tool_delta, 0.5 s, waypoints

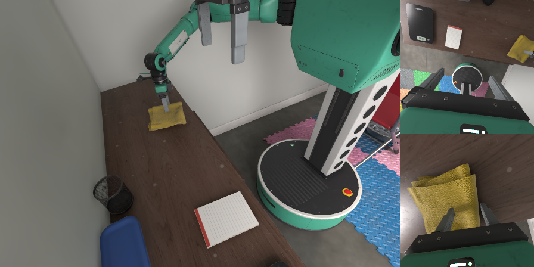R -226 512 761, 1 99 -12, -12 12 99, 64. L 22 128 368, 0 100 -2, -41 2 91, 110. Camera 1342, -8 68 73, 99 12 0

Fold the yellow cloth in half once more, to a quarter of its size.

R500501505500500500500 L500500500
